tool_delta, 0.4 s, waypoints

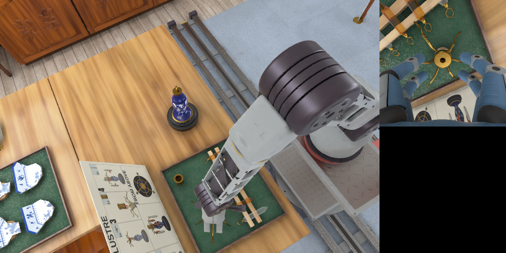R 1 954 156, 0 100 0, -8 0 -100, 59, tips 18 -38 146, 18 37 147, -18 37 147, -18 -37 147. Base. Camera 1037, -7 89 44, 100 8 0

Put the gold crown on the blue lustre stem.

R497500543500500498501t500500500i500500500m500500500r500500500 B500500500
